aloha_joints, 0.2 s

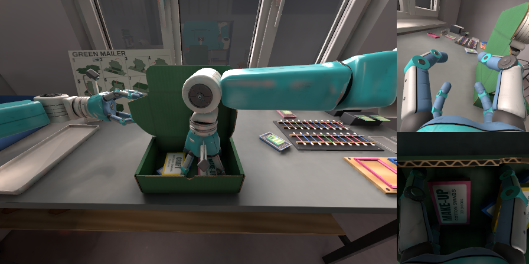R joints 62 15 -73 81 61 -84 32, 410 -11 752, 0 0 -100, 72 70 0, 126, tips 0 -74 123, 73 0 123, 0 73 123, -74 0 122. L joints 35 36 -30 61 139 -66 53, 541 181 876, 18 -98 -5, -46 -13 88, 65, tips 0 39 123, 40 0 123, 0 -39 123, -39 0 123. Torso joints 433. Base. Head 0 35. Camera 164 0 1042, 82 0 -57, 0 -100 0
[0.609, 0.635, -0.531, 1.064, 2.425, -1.151, 0.920, 0.52, 0.000, 0.039, 0.123, 0.040, 0.000, 0.123, 0.000, -0.039, 0.123, -0.039, 0.000, 0.123, 1.080, 0.262, -1.276, 1.420, 1.071, -1.471, 0.564, 1.00, 0.000, -0.074, 0.123, 0.073, 0.000, 0.123, 0.000, 0.073, 0.123, -0.074, 0.000, 0.122, 0.433, 0.000, 0.000, 0.000, -0.001, 0.611]

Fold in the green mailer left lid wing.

[0.566, 0.656, -0.523, 1.145, 2.419, -1.128, 0.927, 0.52, 0.000, 0.040, 0.123, 0.040, 0.000, 0.123, 0.000, -0.040, 0.123, -0.040, 0.000, 0.123, 1.072, 0.258, -1.284, 1.410, 1.065, -1.461, 0.561, 1.00, 0.000, -0.072, 0.123, 0.073, 0.000, 0.123, 0.000, 0.073, 0.124, -0.072, 0.000, 0.123, 0.432, 0.000, 0.000, 0.000, -0.001, 0.611]
